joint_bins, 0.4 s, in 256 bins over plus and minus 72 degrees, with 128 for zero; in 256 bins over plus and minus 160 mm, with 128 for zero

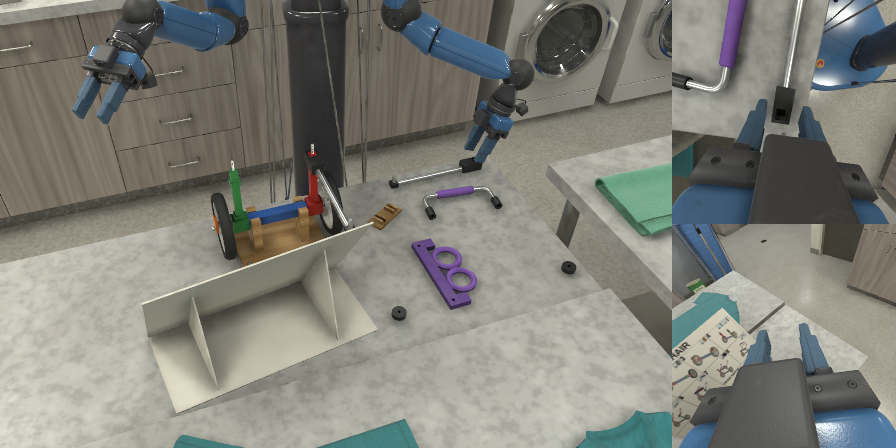R joints 29 -3 127 4 -59 -3, 527 -445 412, 82 -38 -43, -42 -91 0, 40. L joints 61 -10 88 14 -94 -138, 236 381 53, 9 -35 -93, -97 -24 0, 44. Torso joints 842. Base. Camera 1556 -111 1062, -73 7 -68, 10 100 0

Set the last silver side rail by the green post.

128 128 128 128 128 128 109 126 129 122 128 134 128 109 128 128 128 128
